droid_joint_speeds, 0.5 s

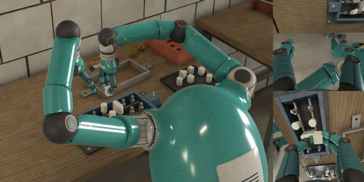R joints 131 24 -77 76 -73 92 -95, 456 112 998, 0 0 -100, 100 -7 0, 18, tips 0 -19 145, 12 16 146, -12 17 146. L joints 79 131 -11 115 -37 115 -53, 244 366 1184, 0 0 -100, 0 -100 0, 126, tips 0 75 145, 12 -74 147, -12 -74 147. Torso joints 405. Base. Camera -869 859 2059, 68 -45 -58, -54 -84 2

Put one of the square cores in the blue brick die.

[0.04, -0.47, -0.02, -0.47, -0.06, -0.03, -0.18, 0.97, 0.000, 0.000, 0.000, 0.000, 0.000, 0.000, 0.000, 0.000, 0.000, 0.00, 0.00, 0.01, 0.00, 0.00, 0.00, 0.00, 0.00, 0.000, 0.000, 0.000, 0.000, 0.000, 0.000, 0.000, 0.000, 0.000, 0.000, 0.000, 0.000, 0.000]
